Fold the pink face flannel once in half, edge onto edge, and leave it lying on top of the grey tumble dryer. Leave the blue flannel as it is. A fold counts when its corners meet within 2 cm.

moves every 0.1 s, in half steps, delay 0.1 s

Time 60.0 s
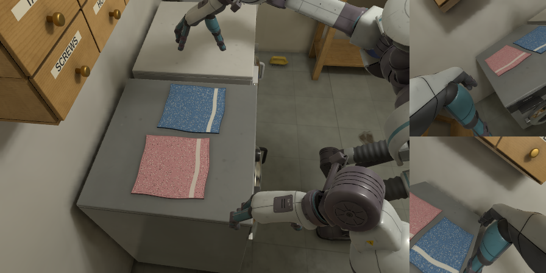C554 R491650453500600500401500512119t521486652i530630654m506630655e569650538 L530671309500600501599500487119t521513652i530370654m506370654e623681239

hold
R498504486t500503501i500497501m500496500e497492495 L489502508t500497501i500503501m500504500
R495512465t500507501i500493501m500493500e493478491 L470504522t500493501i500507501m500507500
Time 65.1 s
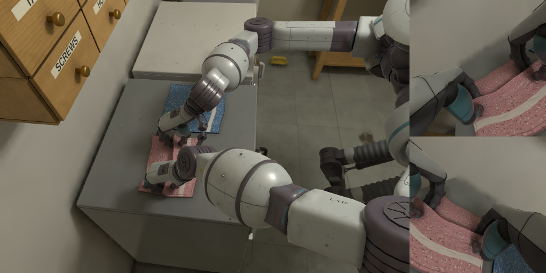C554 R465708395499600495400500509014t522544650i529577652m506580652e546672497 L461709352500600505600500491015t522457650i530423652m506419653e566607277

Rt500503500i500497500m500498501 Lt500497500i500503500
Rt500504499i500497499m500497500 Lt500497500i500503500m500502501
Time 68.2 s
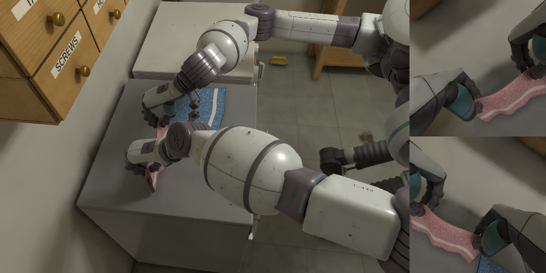C554 R455680396486599497401486509002t523548651i530571654m506570654e544656495 L452681353487599506599514491002t523451651i530428653m506429653e571599278

hold
hold
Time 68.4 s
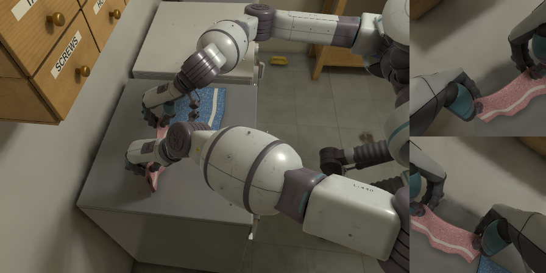C554 R455680396486599497401486509002t523548651i530571654m506570654e544656495 L452681353487599506599514491002t523451651i530428653m506429653e571599278

hold
hold
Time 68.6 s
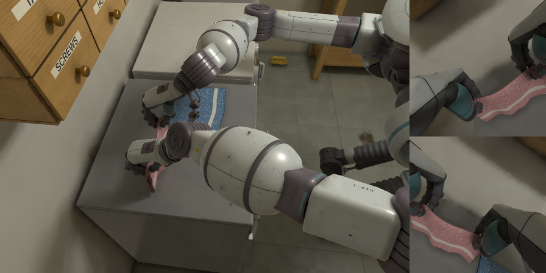C554 R455680396486599497401486509002t523548651i530571654m506570654e544656495 L452681353487599506599514491002t523451651i530428653m506429653e571599278

hold
hold
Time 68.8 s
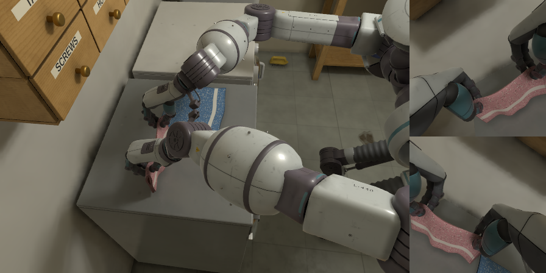C554 R455680396486599497401486509002t523548651i530571654m506570654e544656495 L452681353487599506599514491002t523451651i530428653m506429653e571599278

hold
R512512498500500502500e501518504 L512512498500500502500
R525526498499500506500e504526513 L523526497501500506500
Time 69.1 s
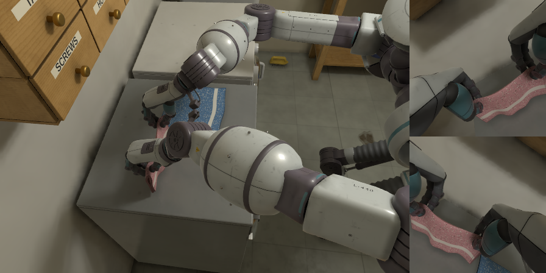C554 R456680396486599497401486509002t523548651i530571654m506570654e544657495 L452682353487599506599514491002t523451651i530428653m506429653e571599277

R535542497501500508500 L535542495501500508500
R541546496501500508500 L543548495501500508500
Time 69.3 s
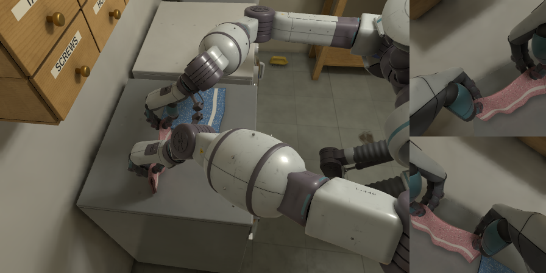C554 R459684395483599496402484510002t523548651i530571654m506570654e545660497 L455685353484599506598517491002t523451651i530428653m506429653e573601274

R551554496501500508500 L552554494500500510500
R556554495502500510500 L554554494502500510500
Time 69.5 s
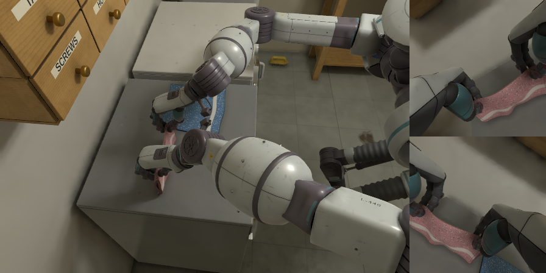C554 R463689395480598497402481509002t523548651i530571654m506570654e546664500 L459690352481598506598520491002t523451651i530428653m506429653e575605270

R557552495502500510500 L556554495502500510500
R558550493500500510500 L557550495500500510500
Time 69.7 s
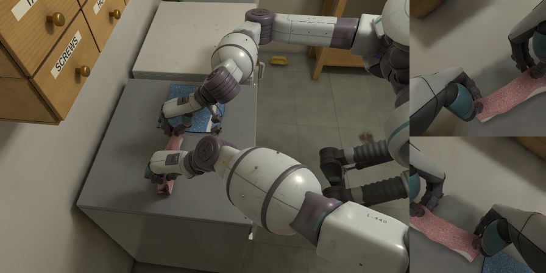C554 R469695394476597497403476509002t523548651i530572654m506570654e547667502 L465696352477597507597524491002t523451651i530428653m506429653e578611265

R557544495500500510500 L557544495500500510500
R555538497501500508500 L556536495501500508500
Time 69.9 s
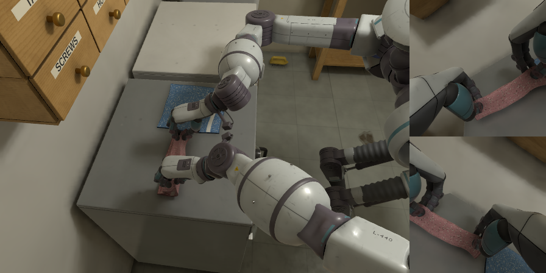C554 R475700393472596497404472509002t523549651i530572654m506570654e548671504 L471701351473596507596528491002t523451651i530428654m506429653e580616260

R551528496501500506500 L552530494501500506500
R545522495501500506500 L547524495501500506500
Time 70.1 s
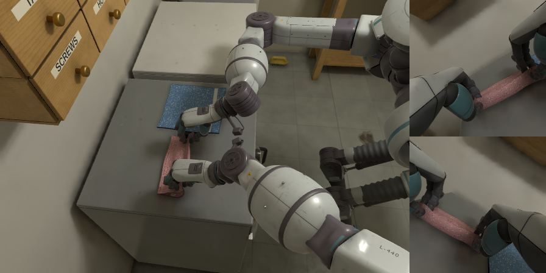C554 R481703393469595497405469509002t523549651i530572654m506570654e549673505 L477704351470595507595531491002t523451651i530428654m506429653e583621256

R537518496501500504500 L539518496501500506500
R529512496502500502500e502514500 L529512498
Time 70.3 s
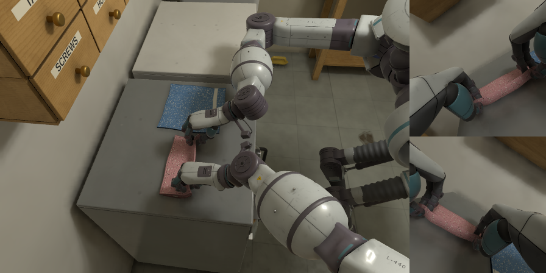C554 R485705393466594498406467509002t523548651i530572654m506570654e550674506 L481706350468594508594533492002t523451651i530428654m506429653e586625254

R518504499t499503499i499496499m500501499 L516506499t499499500i500503499m500498500
R508500499t498494501i500504500m500507500 L508502499500500500500t499508502i500496501m500493501
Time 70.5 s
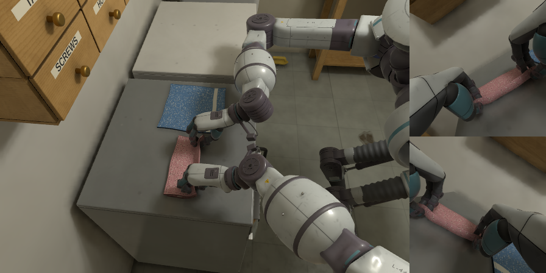C554 R488706392465594498406466509002t523548651i530572654m506570654e550675506 L484707350466594508594534492003t523451651i530428654m506429653e587626253

Rt498487502i500509501m500510501 L504500501t498513502i500492501m500490501
Rt499487502i500509501m500509501 Lt499513502i500491501
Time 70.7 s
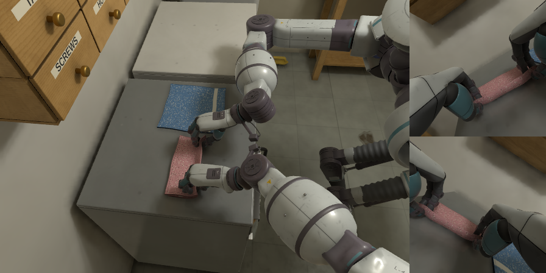C554 R489706392466594498406466509008t522545652i530574654m506574654e550675506 L485707350466594508594534492010t522455652i530426654m506424654e588626252

R500500500
Rt500497500i500502500 Lt500503500i500498500
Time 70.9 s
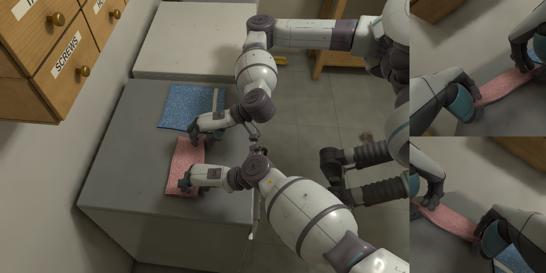C554 R489706392466594498406466509024t521536653i530580655m506580655e550675506 L485707350466594508594534492024t521464653i530420655m506419654e588626252

hold
R502498500 L502498498500500498500
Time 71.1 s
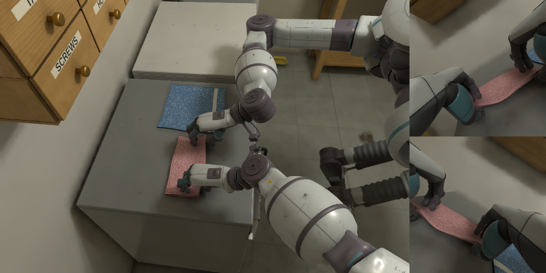C554 R489706392466594498406466509026t522535653i530581655m506581655e550675506 L485707350466594508594534492027t521465653i530419655m506419654e588626252

R508488499499500492500 L508488499499500492500
R516480499499500484500 L514480498499500484500
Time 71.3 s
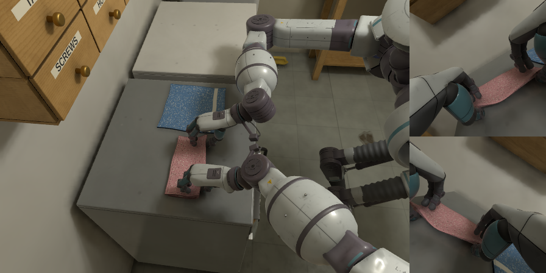C554 R489706392468595498406468509026t522535653i530581655m506581655e550675506 L486707350469595508594532492027t521465653i530419655m506419654e588625252

R521480497498500473500 L520480499496500473500
R525492498497500465500 L525490498495500465500e499450516
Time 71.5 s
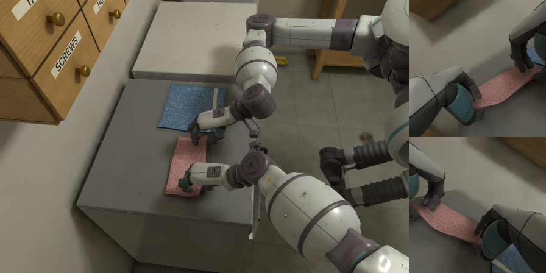C554 R492703392476597497403476509026t522535653i530581655m506581655e549673505 L488705350477597507597524491027t521465653i530419655m506419654e589621253

R523506497497500465500 L523506497497500465500e490456523
R518520499496500471500 L517518497497500469500e486464522
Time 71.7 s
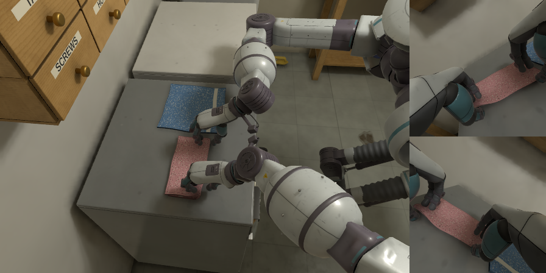C554 R495704392489599496401489509026t522535653i530581655m506581655e549673504 L491705349490599506599511491027t521465653i530419655m506419654e588616255

R510522498497500479500 L510522500497500479500e485476518
R506516501498500488500t500498500i500502500m500502500 L506514499498500488500t500502500i500498500m500498500
